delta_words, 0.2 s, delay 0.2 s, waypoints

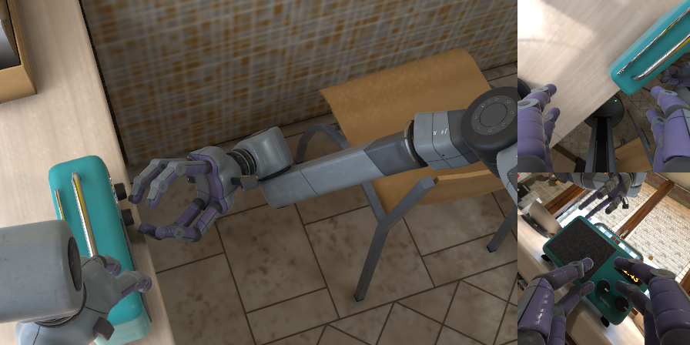R -127 993 406, -68 -38 -62, -23 -70 68, 33, tips 22 -26 176, 22 26 176, -22 27 176, -22 -26 176. L -170 836 179, 0 100 0, 44 0 90, 151, tips 22 88 176, 22 -88 176, -22 -88 176, -22 88 176. Camera 1961, 3 90 43, 100 -4 0

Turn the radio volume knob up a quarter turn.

R right 25 up 4 away 9 tipaway 0 open 52t500471500i500529500m500529500r500471500 L right 0
